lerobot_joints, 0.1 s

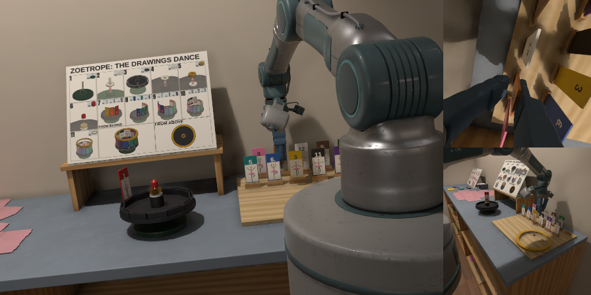R joints -8 69 51 0 61 -82, 764 106 814, -1 -1 -100, -100 -1 1, 15. Torso joints 179. Base. Camera -696 223 1213, 97 4 -23, 1 -99 -11
{"j1.pos": -8.3, "j2.pos": 68.7, "j3.pos": 50.7, "j4.pos": -0.4, "j5.pos": 60.7, "j6.pos": -81.9, "grip.pos": 17, "t1.pos": 179.1, "forward.pos": 0.0, "left.pos": 0.0, "turn_left.pos": 0.0}

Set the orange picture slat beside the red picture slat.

{"j1.pos": -8.3, "j2.pos": 69.0, "j3.pos": 50.5, "j4.pos": -0.4, "j5.pos": 60.4, "j6.pos": -81.9, "grip.pos": 17, "t1.pos": 179.2, "forward.pos": 0.1, "left.pos": 0.1, "turn_left.pos": 0.0}
